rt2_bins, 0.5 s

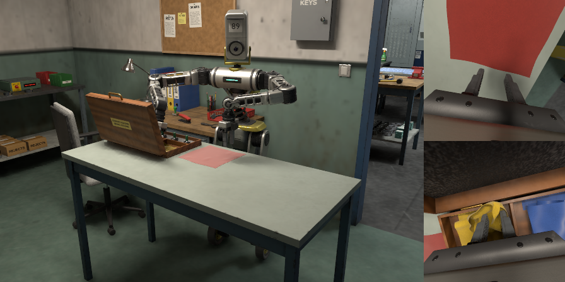R 502 -287 54, 34 -6 -94, -16 -99 0, 25. L 423 136 94, 0 0 -100, -99 16 0, 44. Base. Camera 2037 950 680, -83 -47 -30, -49 87 -1

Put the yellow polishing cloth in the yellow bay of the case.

0 116 133 147 130 139 130 197 128 128 128 128 128 128 130 128 128 128
